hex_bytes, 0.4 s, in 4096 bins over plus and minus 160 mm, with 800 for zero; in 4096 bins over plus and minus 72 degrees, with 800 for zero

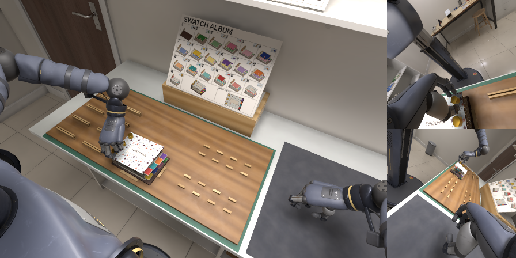R 349 633 233, 0 100 0, -88 0 48, 17, tips 17 24 107, 17 69 107, 6 43 74, -10 40 66, -21 39 60. L -266 652 456, -1 100 0, 20 0 98, 24, tips 15 -28 125, 24 -66 126, 6 -66 126, -10 -41 63, -21 -39 58. Base. Camera 748, 3 76 65, 100 -3 0

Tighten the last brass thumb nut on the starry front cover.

800800800800800800D1880080080080080080080080080080080080080080080080080080080180B2F7C0E80080080080080080080080080080080081D80280280E800800800
